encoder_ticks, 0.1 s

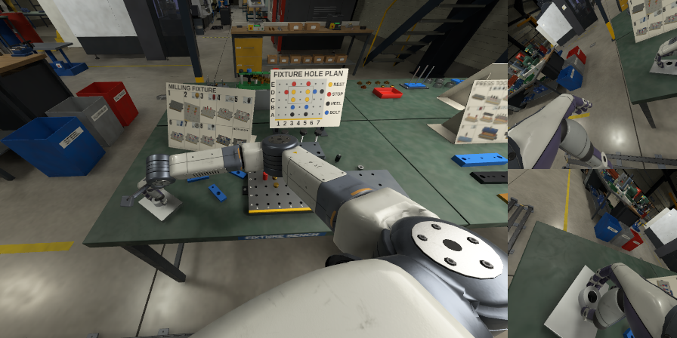R joints 73 9 -87 82 48 -59 45, 586 110 891, 0 0 -100, 82 57 0, 34, tips 15 22 124, 24 70 125, 6 70 125, -10 40 62, -21 39 56. L joints -9 75 46 119 80 -94 18, 412 464 1136, 0 0 -100, -100 0 0, 96, tips 15 12 123, 21 -106 124, 4 -106 125, -13 -107 122, -28 -104 102. Torso joints 704. Base. Head -28 47. Camera 121 -38 1416, 61 -32 -73, -47 -88 0
2878,2156,1054,2981,2595,1374,2563,34,15,22,124,24,70,125,6,70,125,-10,40,62,-21,39,56,1951,2898,2568,3401,2962,974,2248,96,15,12,123,21,-106,124,4,-106,125,-13,-107,122,-28,-104,102,704,0,0,2048,1732,2578

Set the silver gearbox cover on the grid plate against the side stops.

2879,2156,1055,2981,2595,1374,2563,19,19,58,111,21,50,119,5,52,118,-10,40,59,-20,39,54,1951,2898,2568,3401,2962,974,2248,96,15,12,123,21,-106,124,4,-106,125,-13,-107,122,-28,-104,102,704,0,0,2048,1732,2578
